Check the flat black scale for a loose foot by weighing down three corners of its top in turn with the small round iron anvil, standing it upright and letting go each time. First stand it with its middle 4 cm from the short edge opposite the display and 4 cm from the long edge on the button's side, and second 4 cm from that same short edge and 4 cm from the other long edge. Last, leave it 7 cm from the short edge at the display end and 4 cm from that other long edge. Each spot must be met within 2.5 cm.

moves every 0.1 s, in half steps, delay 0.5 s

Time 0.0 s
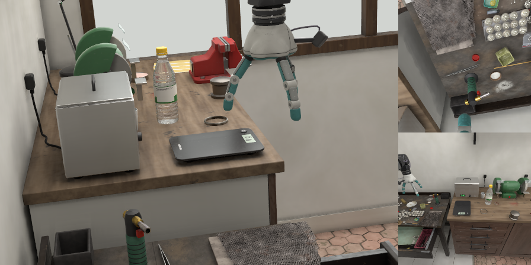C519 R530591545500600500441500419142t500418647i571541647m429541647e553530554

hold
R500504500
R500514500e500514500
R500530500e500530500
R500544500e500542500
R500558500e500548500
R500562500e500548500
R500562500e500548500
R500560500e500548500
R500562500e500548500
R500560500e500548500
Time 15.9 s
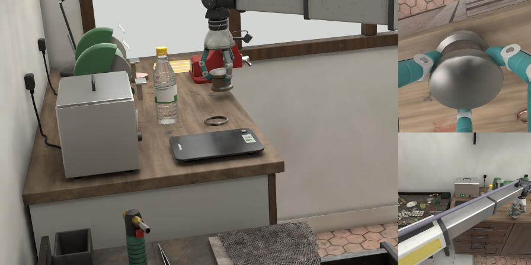C519 R510632752500600500441500419052t500467645i531513646m469518647e529570733

R484498385
R481498385
R476498385
R471498388
R467498388
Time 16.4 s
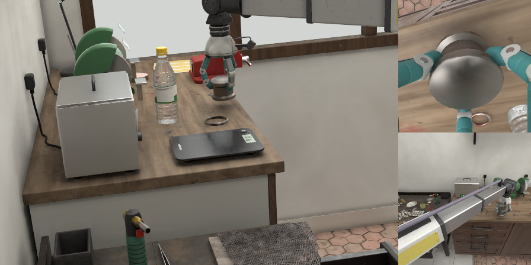C519 R510632724500600500441500419052t500467645i531513646m469518647e529570706

R463498390
R462498391
R460498392
R456498394
R454498393
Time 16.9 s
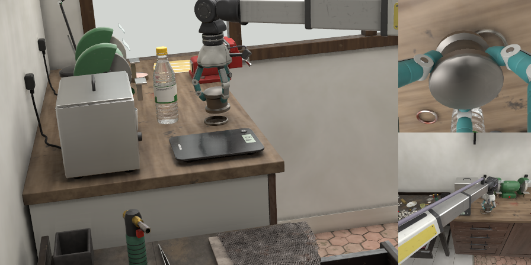C519 R503632695500600501441500419052t500467645i531513646m469518647e524570680

R452498398
R456498405
R462498425
R474498446
R487498473
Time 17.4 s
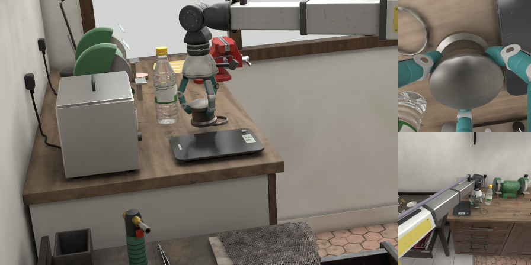C519 R492632668500600501441501419052t500467645i531513646m469518647e515570656

hold
hold
Re501508502
R502502499e502514499
R502514499e501524502
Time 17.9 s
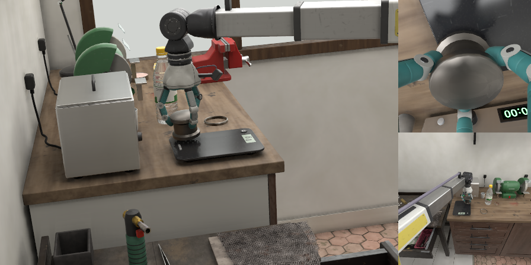C519 R483632648500600500441501419052t500467645i531513646m469518647e507570642

R502524499e501534502
R502524499e501536502
Ri459482476e500524500
R497508499i461482478m542477475e497514495
Re497510495
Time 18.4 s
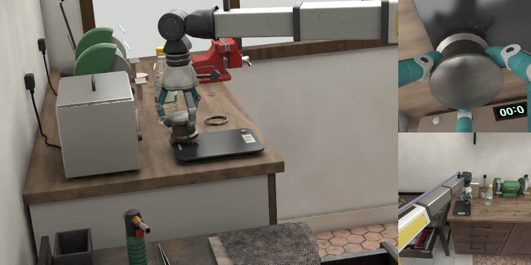C519 R482632648500600500441500419052t500467645i531513646m469518647e507571642

hold
hold
R496494500500500500500
Re500500500
Re497502499
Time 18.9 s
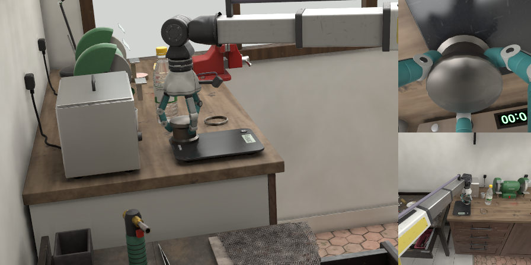C519 R483636648499600499441498419052t500466645i530513645m468517646e507574643

Ri459482476m541476475e495510496
Re495508496
Re496508497
R500490500500500500500
Re500498500
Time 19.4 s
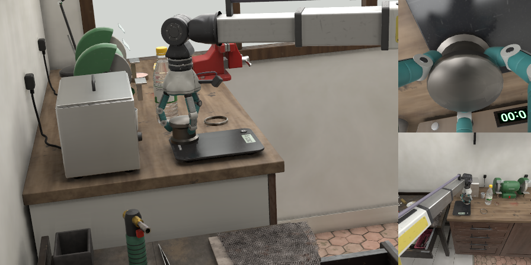C519 R482635648498600498441497419052t500466645i531512645m469518646e508573643

Re500504500
Re501510497
Rm542475473e502508499
R503506501t500518494i473488488m528484488e502508499
Rt500503499i495498499m505497499
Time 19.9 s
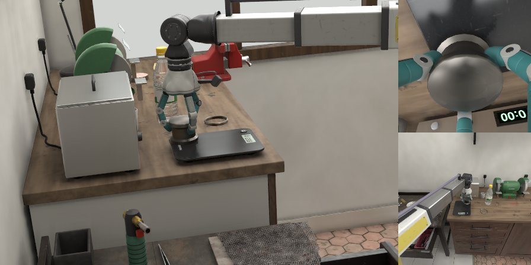C519 R482634648498600498442497419052t500467645i531513646m469518647e508572643

Rt500499500i501500500m500501500
Rm500501500
Rt500500499m500501500
Ri500501500
Rt500497500i503502500m498502500
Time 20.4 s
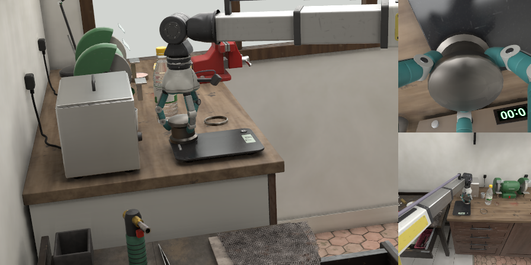C519 R482635648498600498441498419053t500466645i531513646m468518647e508573643

Rt500492500i508507500m494504499
Rt500486501i510509500m491506499
Rt500487501i510509500m490505499
Rt500489501i509507500m491505500
Rt500495500m495503500
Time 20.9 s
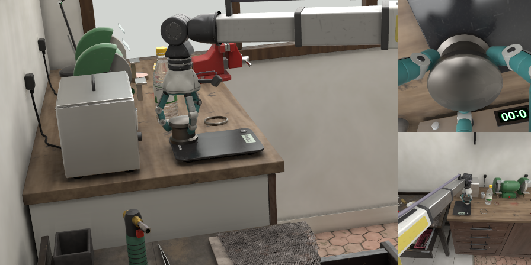C519 R483635648498600498441497419058t500463645i533514646m466519647e508573643

Rt500498500
Ri501501500
hold
hold
Rt500503500i497499500m503498500
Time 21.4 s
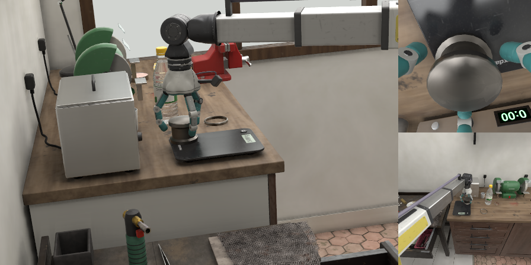C519 R483635648498600498441498419089t500447646i545525646m455526646e508573643

Rt500507500i494497500m506496500
Rt500510500i491495500m508495500
Rt500511500i490495500m509494500
Rt500511500i490494500m510494500
Rt500511500i490494500m510494500
Rt500511500i490494500m510494500
Rt500505499i493496499m507496499
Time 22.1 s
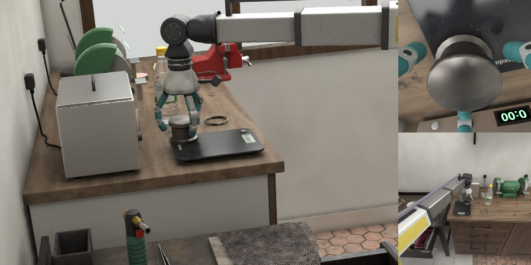C519 R483635648498600498441498419080t500452646i542524646m458524646e508573643

Rt500516494i480489492m523487491
Rt500528487i466481480m537479479
Rt500531486i463479478m540477476
Rm539477476
Rt500528487
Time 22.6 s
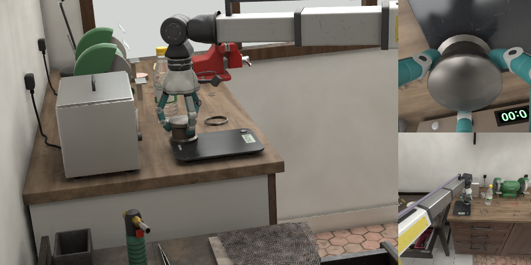C519 R482635648498600498441498419056t500465647i531517647m467519647e508573643

Ri464480478
hold
hold
R502494499
R501484497e498486497
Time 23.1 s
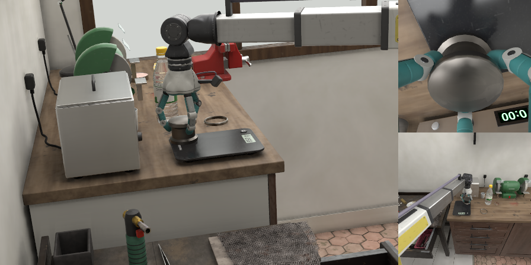C519 R482635648498600498441497419052t500467645i529517646m469519646e508573643

R502478499e498480497
R502482499e499484498
R503484501
Re500500500
Re500504500
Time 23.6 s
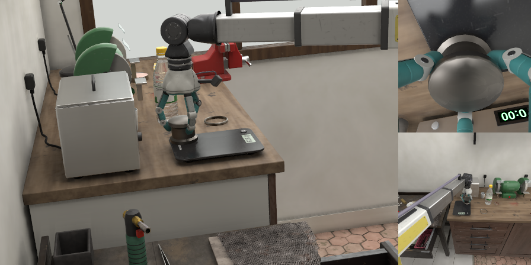C519 R482634648498600498442497419052t500467645i529517646m469519646e508572643

Re500510500
Re500508500
Re500506500
Rt500527488i463481478m538476476
R502498492t500528487i464479478m538477477
